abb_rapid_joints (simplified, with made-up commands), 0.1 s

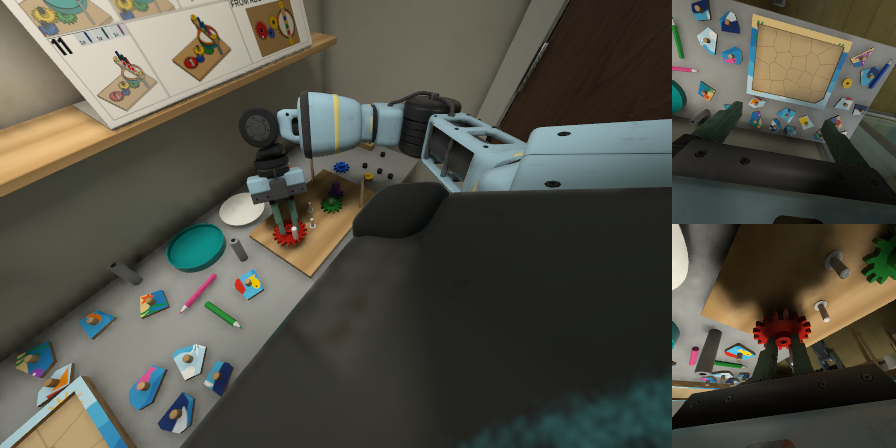R joints 98 53 -72 96 104 -98 -103, 454 -269 818, -39 28 -88, -57 -82 0, 20. L joints 117 46 -61 105 94 -115 60, 490 249 1004, 0 0 -100, 0 100 0, 110. Torso joints 351. Base. Head -55 52. Camera 177 -61 1245, 36 -51 -78, -82 -58 0
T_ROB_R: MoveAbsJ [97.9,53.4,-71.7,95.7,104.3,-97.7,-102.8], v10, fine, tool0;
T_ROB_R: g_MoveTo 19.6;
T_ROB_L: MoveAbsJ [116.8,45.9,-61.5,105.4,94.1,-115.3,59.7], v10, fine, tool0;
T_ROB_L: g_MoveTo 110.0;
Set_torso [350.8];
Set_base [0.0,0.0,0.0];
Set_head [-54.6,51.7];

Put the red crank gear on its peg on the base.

T_ROB_R: MoveAbsJ [97.3,53.3,-71.9,95.5,103.8,-97.1,-103.2], v40, fine, tool0;
T_ROB_R: g_MoveTo 0.2;
Set_base [-0.1,0.1,0.0];
